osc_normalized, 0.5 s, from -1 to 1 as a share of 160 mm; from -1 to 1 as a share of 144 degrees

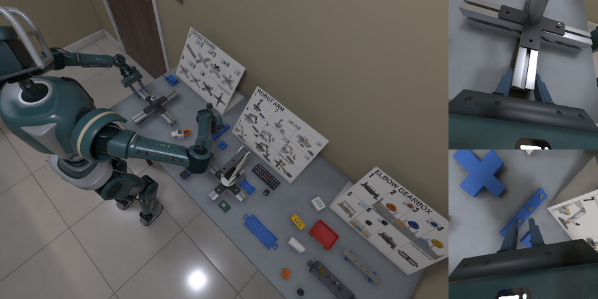R 482 -398 60, 32 -11 -94, 67 -68 31, 24. L 470 114 24, -16 -72 -68, -98 22 0, 40. Base. Camera -97 -740 1158, 41 20 -89, 53 -85 5

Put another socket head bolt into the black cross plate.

[0.007, -0.007, -0.045, 0.012, 0.035, 0.000, 0.57, 0.000, 0.000, 0.000, 0.000, 0.000, 0.000, 0.49, 0.000, 0.000, 0.000]
